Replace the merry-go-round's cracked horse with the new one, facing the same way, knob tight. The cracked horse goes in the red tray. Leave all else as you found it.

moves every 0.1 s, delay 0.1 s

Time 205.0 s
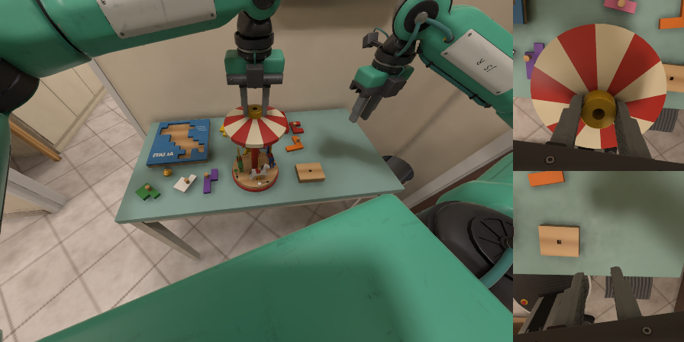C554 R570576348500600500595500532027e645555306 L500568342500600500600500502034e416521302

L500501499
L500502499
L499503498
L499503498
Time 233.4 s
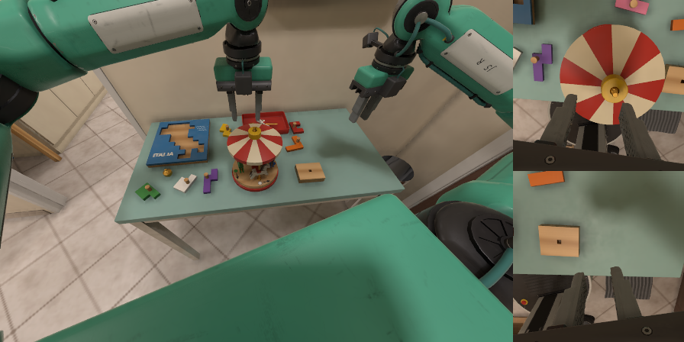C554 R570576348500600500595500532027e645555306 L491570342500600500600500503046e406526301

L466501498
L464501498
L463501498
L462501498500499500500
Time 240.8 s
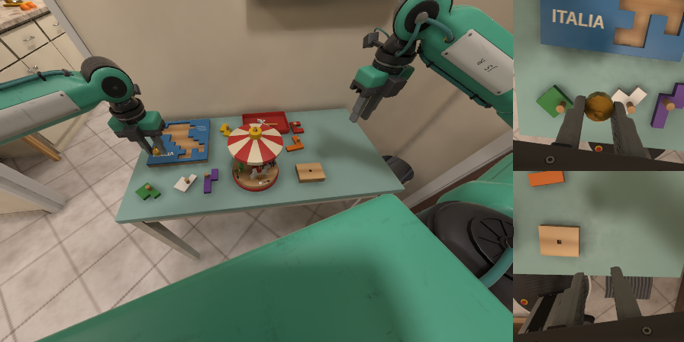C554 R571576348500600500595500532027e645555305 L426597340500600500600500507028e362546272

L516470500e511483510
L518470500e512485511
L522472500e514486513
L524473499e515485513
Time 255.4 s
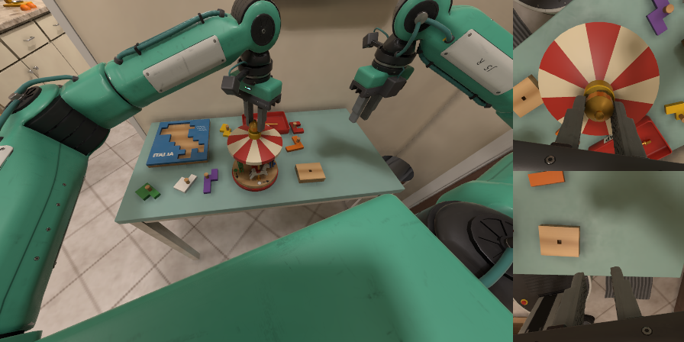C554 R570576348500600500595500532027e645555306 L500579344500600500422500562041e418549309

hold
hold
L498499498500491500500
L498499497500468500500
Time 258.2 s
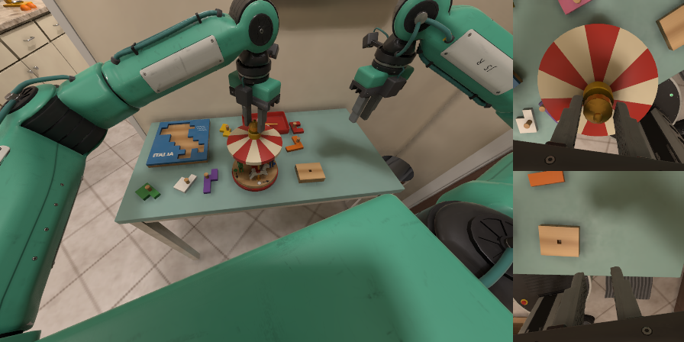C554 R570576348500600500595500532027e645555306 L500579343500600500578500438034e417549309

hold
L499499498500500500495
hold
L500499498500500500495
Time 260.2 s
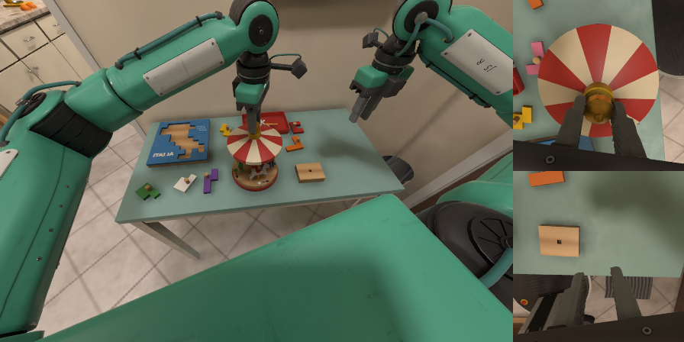C554 R570576348500600500595500532027e645555306 L499579343500600500458500409028e417552309

L499499498500540500500
L499499498500540500500
L500499498500540500500
L500499498500540500500
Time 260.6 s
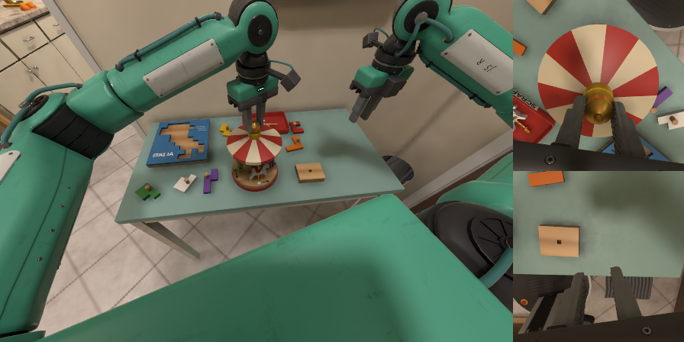C554 R570576348500600500595500532027e645555306 L499579343500600500414500448028e417553309

L500499498500540500500
L499499499500540500500
L499499499500540500500
L499499499500540500500
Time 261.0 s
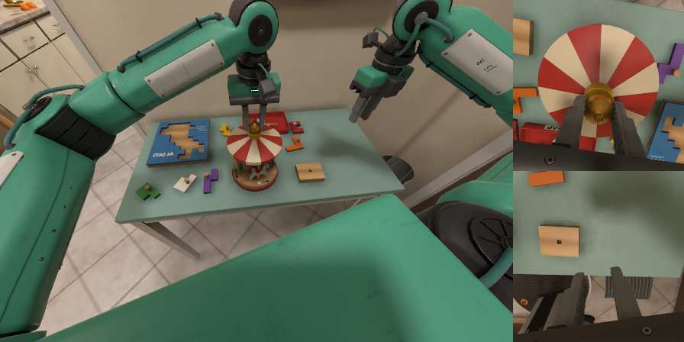C554 R570576348500600500595500532027e645555306 L499579343500600500400500506028e418554310

L499499499500540500500
L499499499500540500500
L499499499500534500500
L499499499500519500500
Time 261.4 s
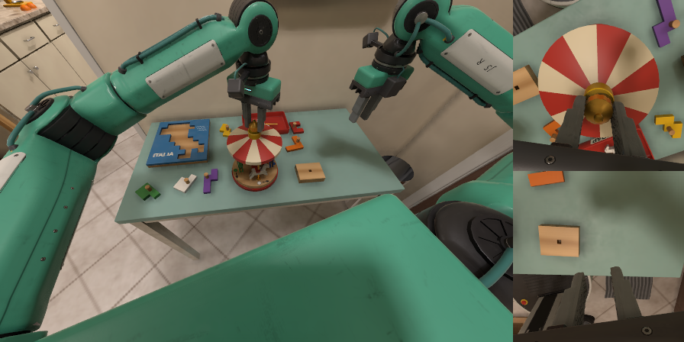C554 R570576348500600500595500532027e645555306 L499579343500600499419501558028e418554310

hold
hold
L499499499500500500516
hold
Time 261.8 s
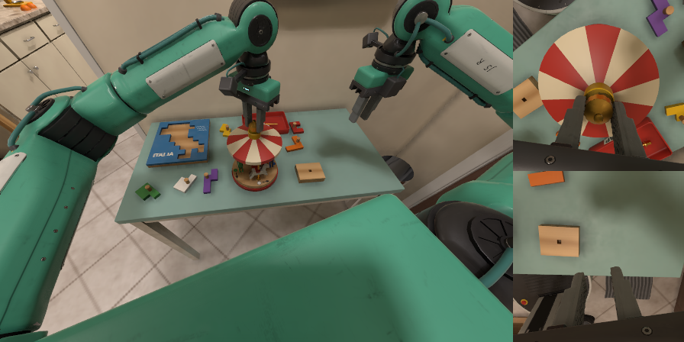C554 R570576348500600500595500532027e645555306 L499579343500600499422501563041e418554310

hold
L500499498
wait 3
L499499499500491500500
L499499498500468500500
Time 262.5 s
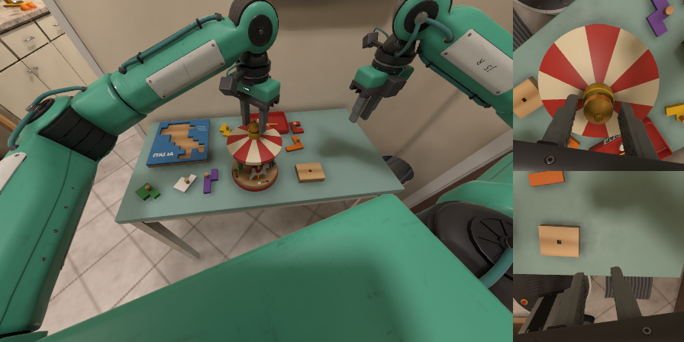C554 R570576348500600500595500532027e645555306 L499579343500600499421501561044e418554310

L500499498500448500500
L500499499501441500500
L500499499501440500500
L500499499500440500500
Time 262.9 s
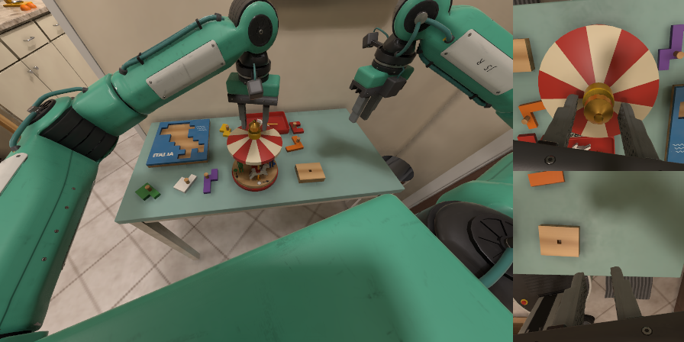C554 R570576348500600500595500532027e645555306 L499579343500600500400500492044e418555310

L499499499500439500500
L499500499500439500500
L499499498500440500500
L500499498500440500500
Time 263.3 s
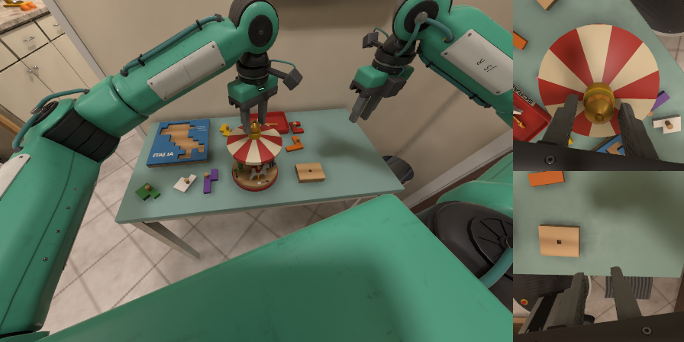C554 R570576348500600500595500532027e645555306 L499579343500600500445500417044e418556310

L500499498500440500500
L499499498500440500500
L499499499500440500500
L499499499500440500500
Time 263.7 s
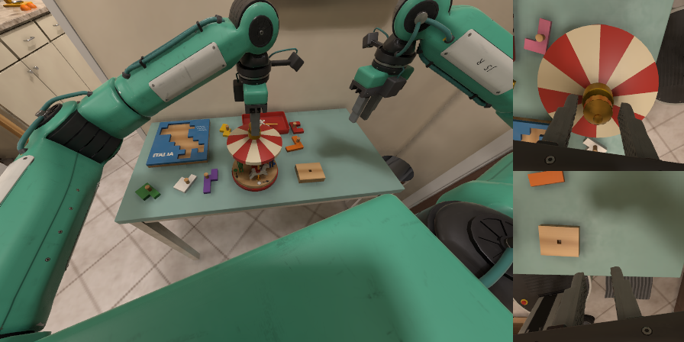C554 R570576348500600500595500532027e645555306 L499579343500600501531501405044e419557310

L499499499500449500500
L499499498500472500500
hold
L500499499
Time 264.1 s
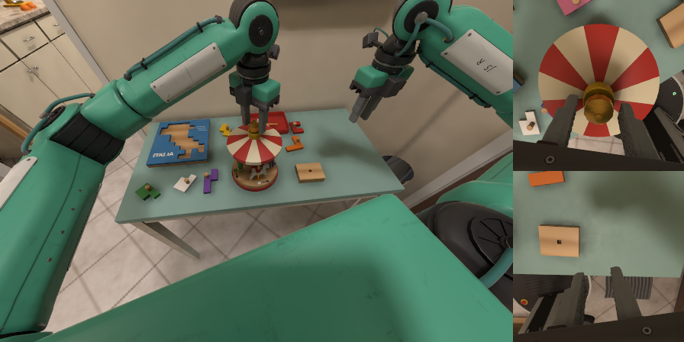C554 R570576348500600500595500532027e645555306 L499579343500600500578501438044e419558310

hold
L500499499501500500500
hold
hold
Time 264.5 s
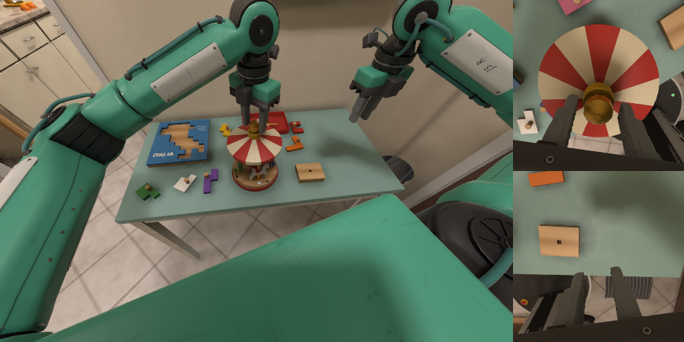C554 R570576348500600500595500532027e645555306 L499579343500600501578501438044e419558310

L499499498500500500495
hold
L499499499500500500495
hold
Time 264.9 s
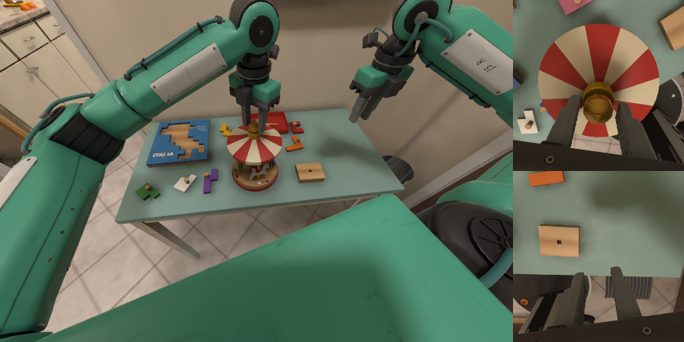C554 R570576348500600500595500532027e645555306 L499579343499600501578501438034e419558310

L500499499500500500495
hold
L500499498500500500495
hold
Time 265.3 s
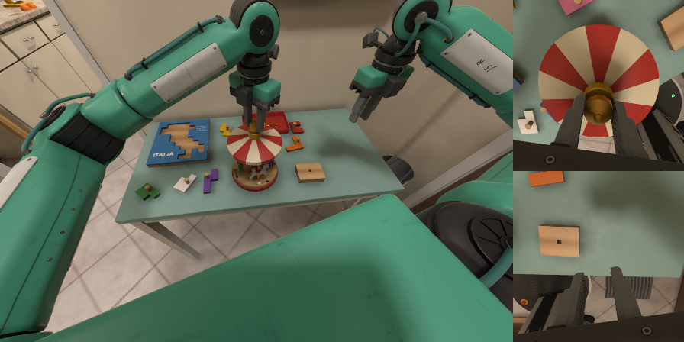C554 R570576348500600500595500532027e645555306 L499579343499600501578501438028e419558310

L499499498500500500495
hold
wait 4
L499499498500506500500
L500499499500522500500
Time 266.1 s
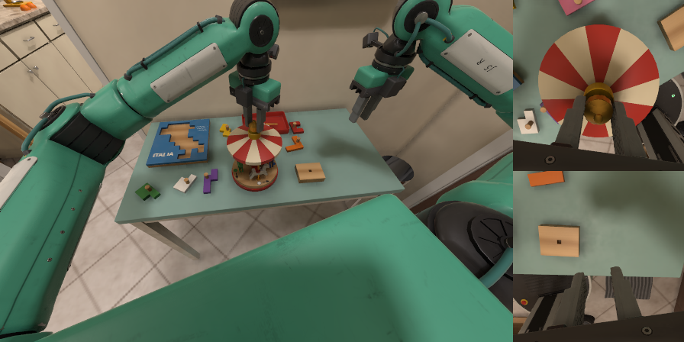C554 R570576348500600500595500532027e645555305 L499579343499600501576501435028e419558310

L500500499500535500500
L500500499500540500500
L500500499500540500500
L499499498500540500500
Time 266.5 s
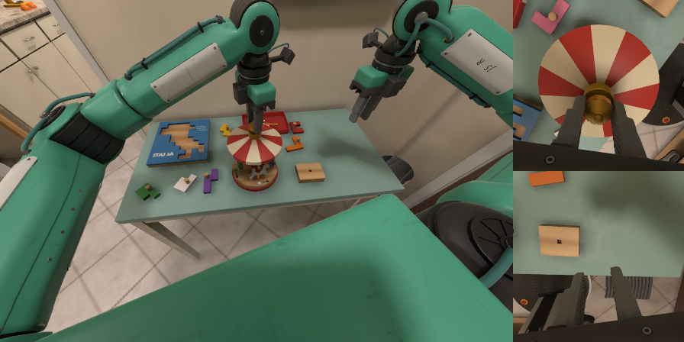C554 R570576348500600500595500532027e645555306 L500579343500600501530501405028e419558310

L499499498500539500500
L499499498500539500500
L499499499500540500500
L500499499500541500500
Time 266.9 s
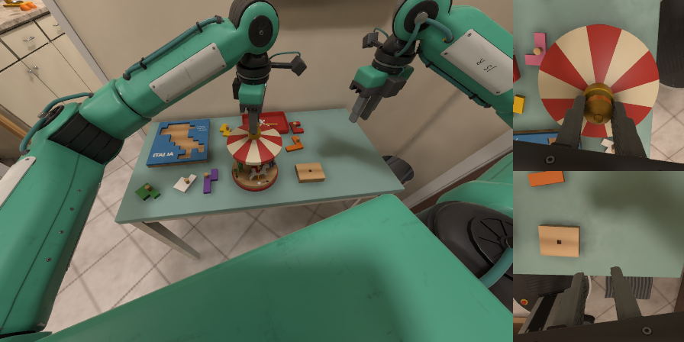C554 R570576348500600500595500532027e645555306 L499579343500600501472501404028e419557310

L500499499500540500500
L499499499500540500500
L499499499500540500500
L499499498500540500500
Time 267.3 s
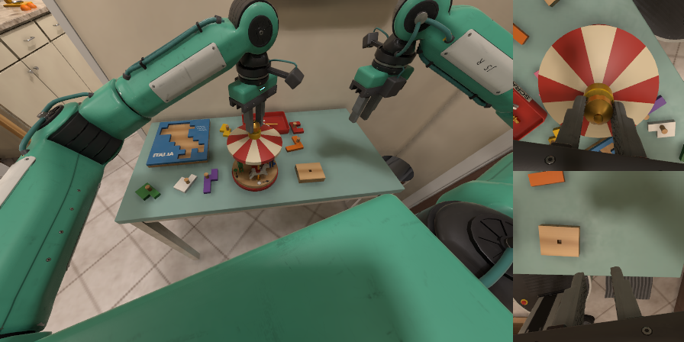C554 R570576348500600500595500532027e645555306 L499579343501600500423501437028e419557310

L500499498500540500500
L500499499500540500500
L500499499500540500500
L499499499500540500500
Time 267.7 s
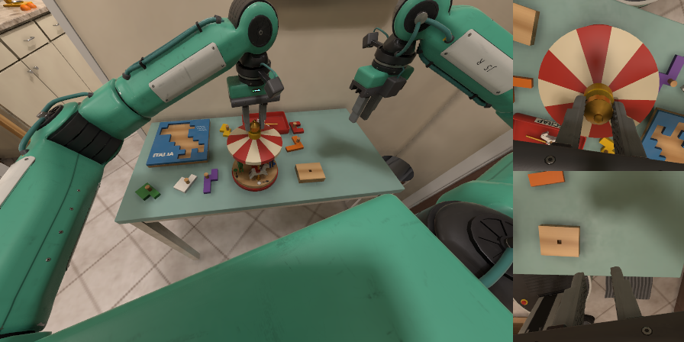C554 R570576348500600500595500532027e645555306 L499579343501600500400501491028e419557310

L499499499500540500500
L499499499500540500500
L499499498500540500500
L500499498500534500500
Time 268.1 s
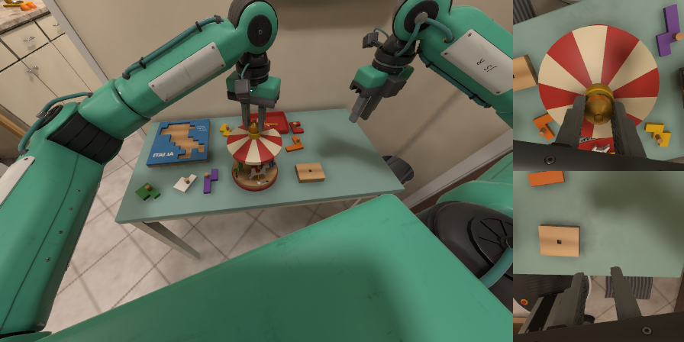C554 R570576348500600500595500532027e645555306 L499579343501600499413501549028e419557310

L500499498500519500500
hold
hold
L500499498500500500516
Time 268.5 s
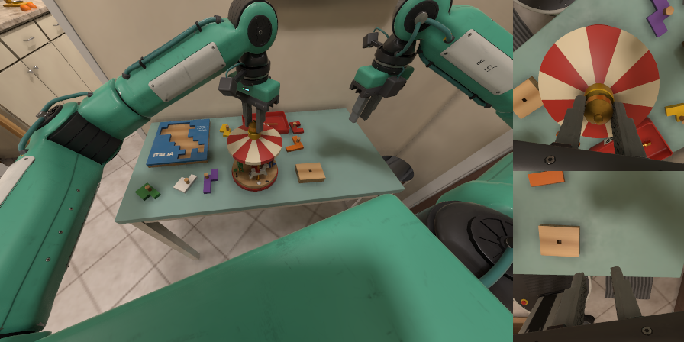C554 R570576348500600500595500532027e645555305 L499579343500600499422501563028e419557310

hold
L499499499
hold
hold
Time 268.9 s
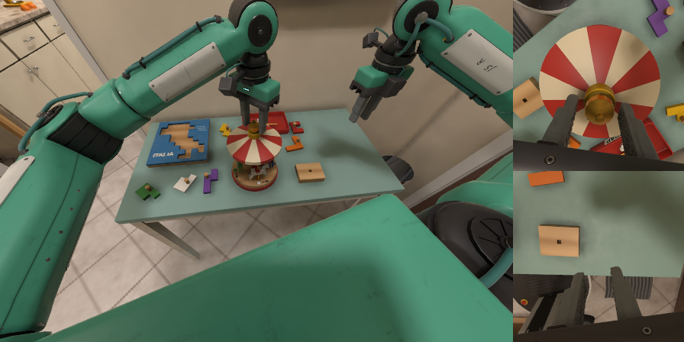C554 R570576348500600500595500532027e645555306 L499579343500600499422501563044e419557310

hold
L500499499500491500500
L500499499500468500500
L500499498500448500500
L499499498501441500500
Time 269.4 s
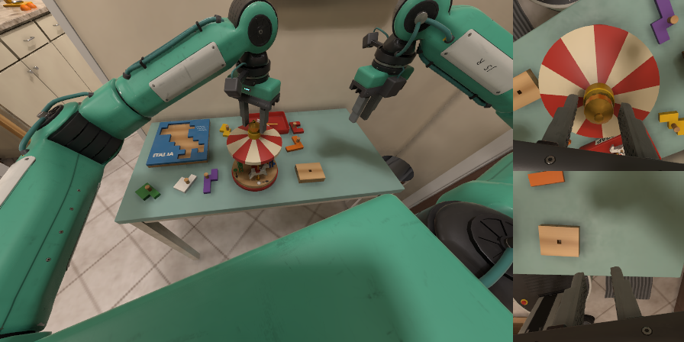C554 R570576348500600500595500532027e645555306 L499579343501600499406501535044e419558310

L499499499501440500500
L500499500500440500500
L500499499500439500500
L500499499500439500500
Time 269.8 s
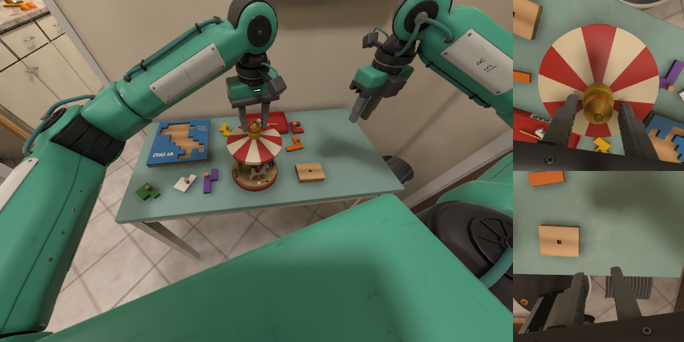C554 R570576348500600500595500532027e645555306 L499579343501600500414501449044e420559310

L499499498500440500500
L499499499500440500500
L500499499500440500500
L500499498500440500500
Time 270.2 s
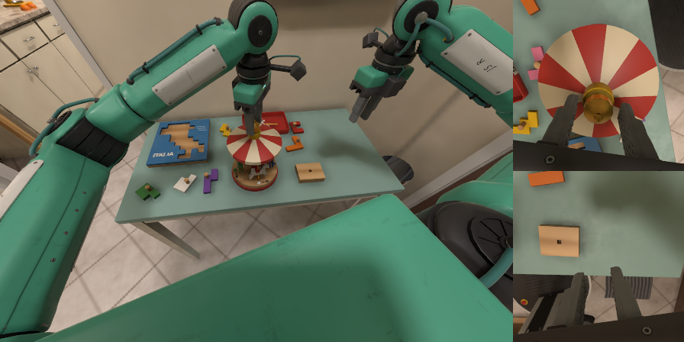C554 R570576348500600500595500532027e645555306 L499579343500600501486501401044e421561310

L500500498500440500500
L499500499500439500500
L499499499500448500500
L499499498500472500500
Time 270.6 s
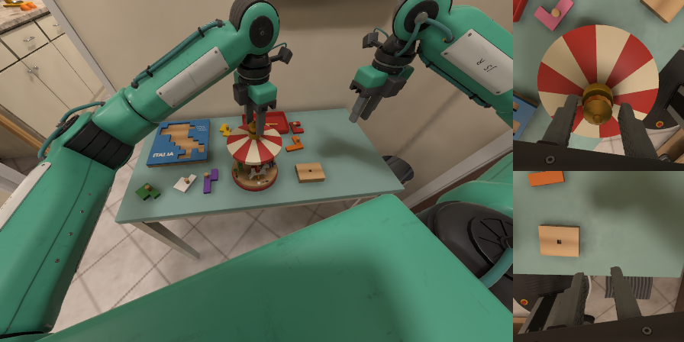C554 R570576348500600500595500532027e645555306 L499579343500600501568501427044e422563310

hold
hold
hold
hold
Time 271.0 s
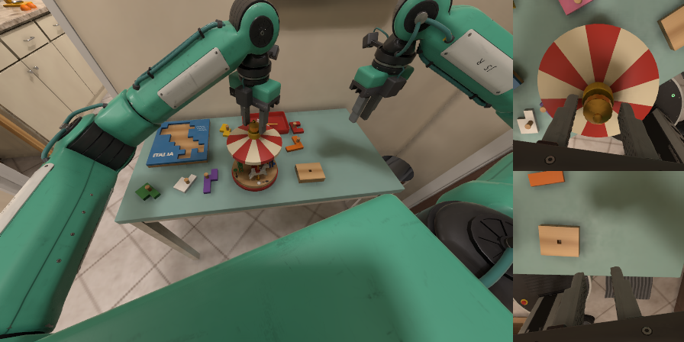C554 R570576348500600500595500532027e645555306 L499579343499600501578501437044e422564310

L500499499500500500495
hold
L499499499501500500495
hold
L499499498500500500495
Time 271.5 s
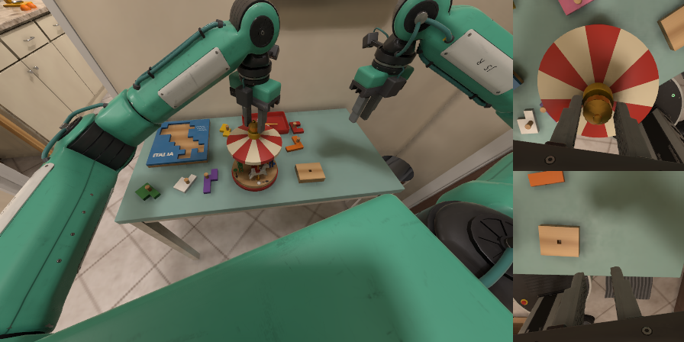C554 R570576348500600500595500532027e645555306 L499579343499600501578501438034e422564310

hold
L500499499500500500495
hold
hold
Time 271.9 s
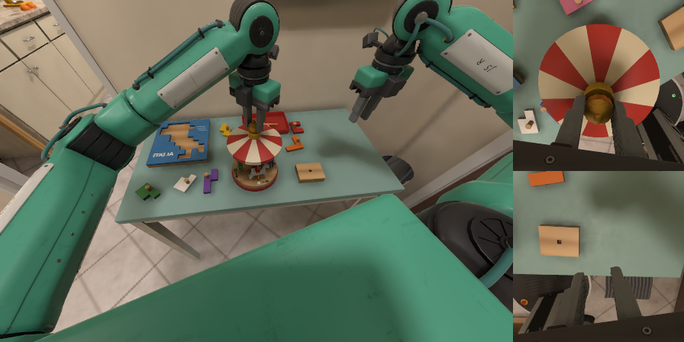C554 R570576348500600500595500532027e645555306 L499579343499600501578501438028e422564310

hold
L500499498500500500495
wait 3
L500499499500506500500
L500499499500522500500
L500499499500535500500
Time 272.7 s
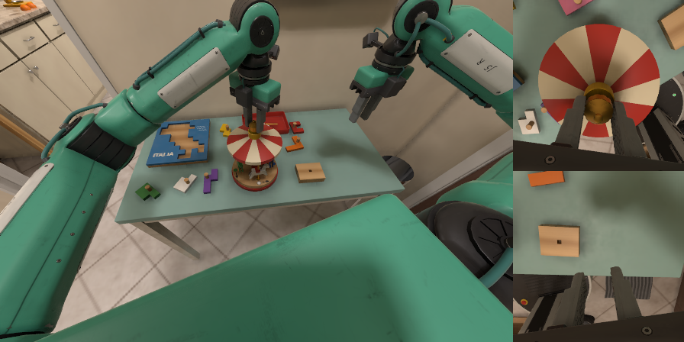C554 R570576348500600500595500532027e645555306 L499579343499600501573501432028e422563310

L499499499500540499500
L499499498500540499500
L500499499500540500500
L500499499500540500500
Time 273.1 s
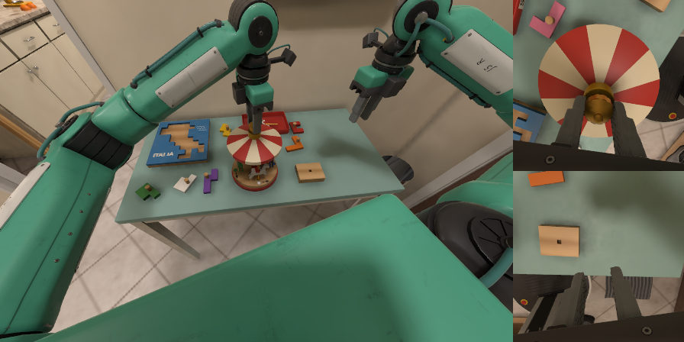C554 R570576348500600500595500532027e645555306 L499579343500600501523501403028e421562310

L500499498500540500500
L500499498500540500500
L500499499500540500500
L499499499500541500500
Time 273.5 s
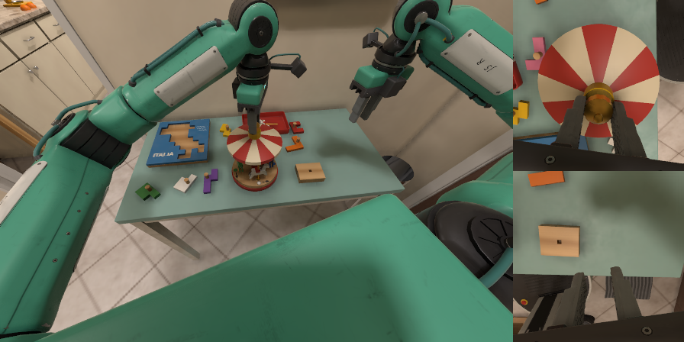C554 R570576348500600500595500532027e645555306 L499579343500600501464501407028e421561310

L499499498500540500500
L500499499500540500500
L500499499500540500500
L500499498500540500500
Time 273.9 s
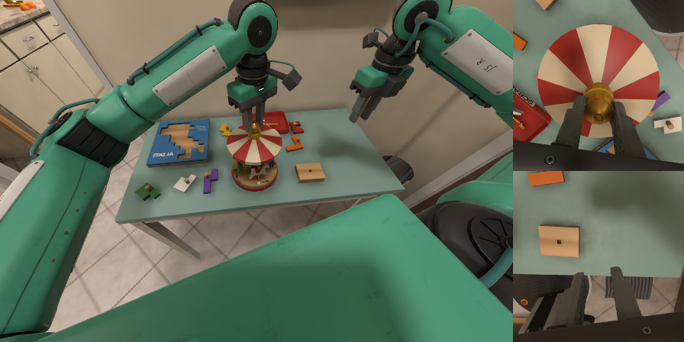C554 R570576348500600500595500532027e645555306 L499579343501600500418501443028e420560310

L499499498500540500500
L500499499500539500500
L500499499500527500500
hold
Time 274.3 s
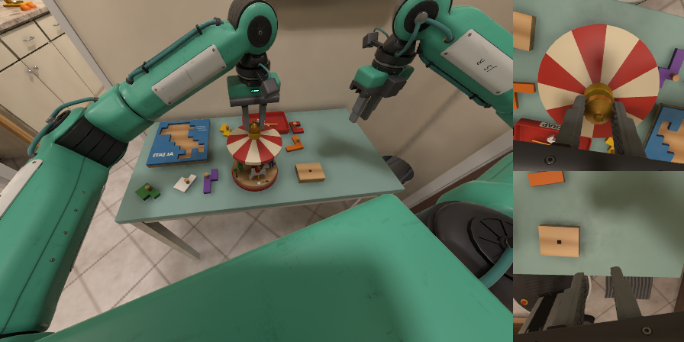C554 R570576348500600500595500532027e645555306 L499579343501600500400501496028e420560310

L499499498500502500500
hold
L500499499500500500516
hold
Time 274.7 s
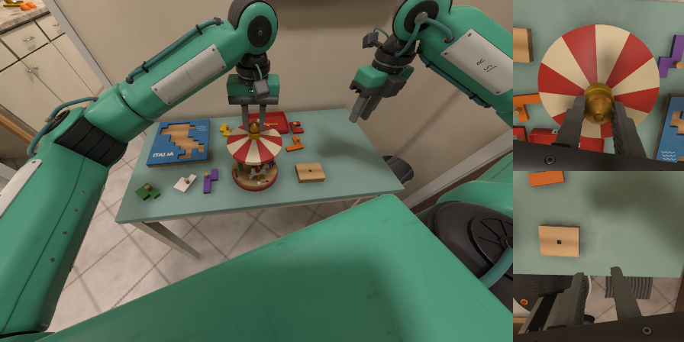C554 R570576348500600500595500532027e645555305 L499579343501600500400501501030e420560310

hold
L499499498
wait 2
L499499499500500500495
hold
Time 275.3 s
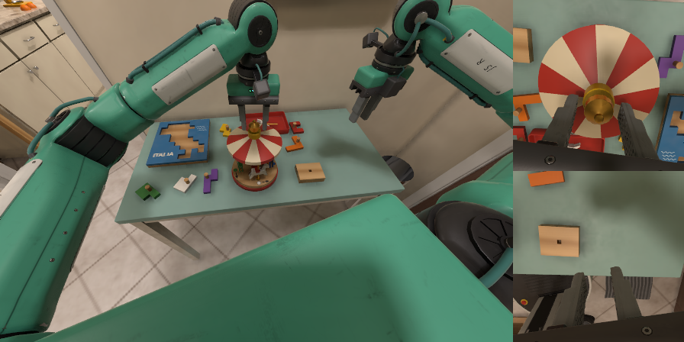C554 R570576348500600500595500532027e645555306 L499579343501600499400501501044e420560310

L499499499500500500495
hold
L500499498501500500495
hold
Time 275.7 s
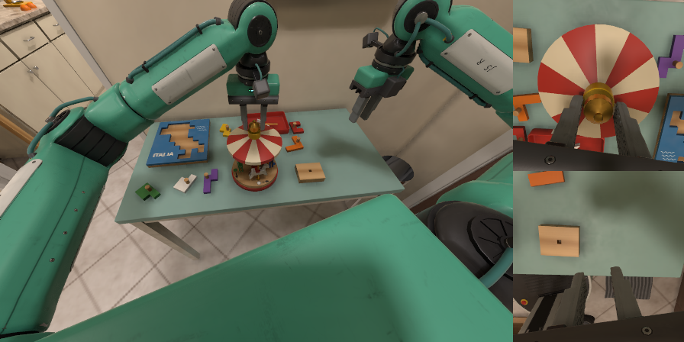C554 R570576348500600500595500532027e645555306 L499579343501600499400501501029e420560310

L499499499500500500495
L499499499
hold
hold
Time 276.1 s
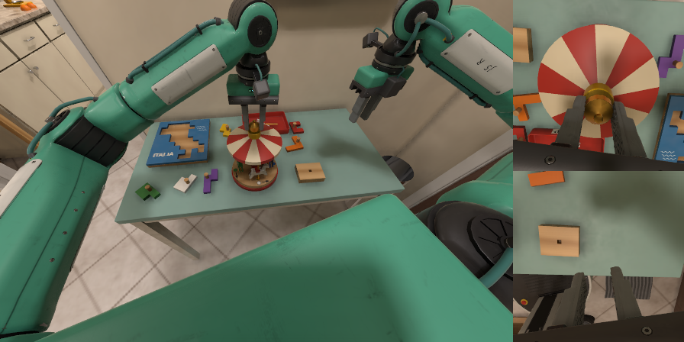C554 R570576348500600500595500532027e645555306 L499579343501600500400501501028e420560310

L500499499500500500495
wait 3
L500499499500503500500
L499499499500508500500
L499499498500513500500
L499499498500515500500
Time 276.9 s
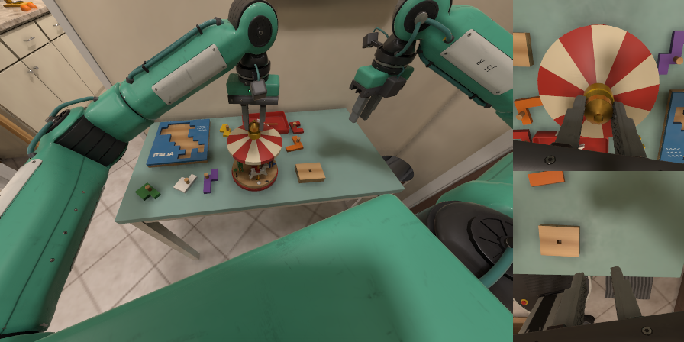C554 R570576348500600500595500532027e645555306 L499579343501600500401501512028e420560310

L500499498500516500500
L500499498500516500500
L500499498500516500500
L500499499500516500500
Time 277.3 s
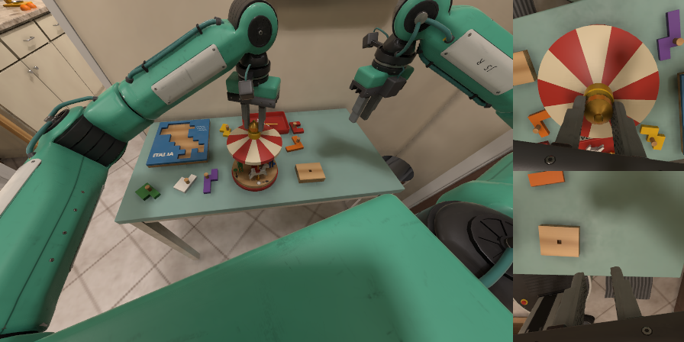C554 R570576348500600500595500532027e645555305 L499579343500600499406501535028e420559310

L499499499500515500500
L499499499501515499500
L500499499500515499500
L500499499500515500500
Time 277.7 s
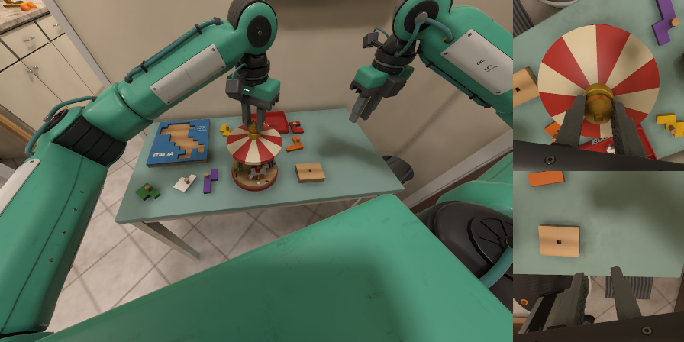C554 R570576348500600500595500532027e645555306 L499579343501600499417501555028e419559310

L500499499500513500500
L499499499500508500500
hold
hold
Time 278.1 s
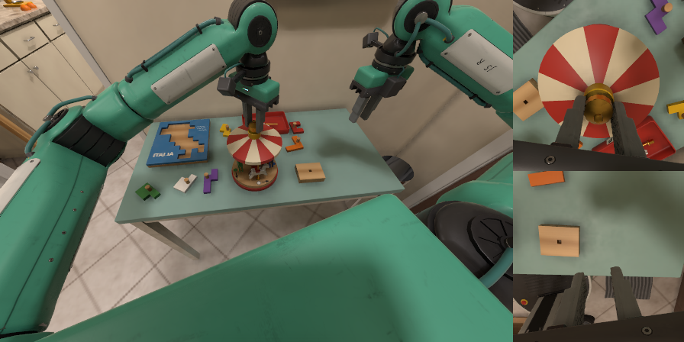C554 R570576348500600500595500532027e645555306 L499579343501600499424501566028e419559310

L499499499500500500516
hold
hold
hold
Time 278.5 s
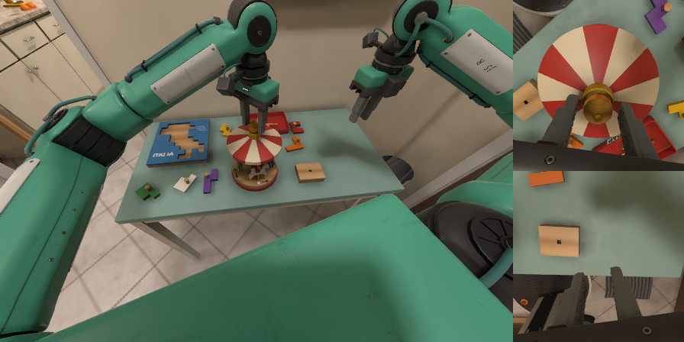C554 R570576348500600500595500532027e645555306 L499579343500600499424501566044e419559310

L500499498
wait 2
L499499499500498500500
L499499499500480500500
L500499498500457500500
L500499498500443500500
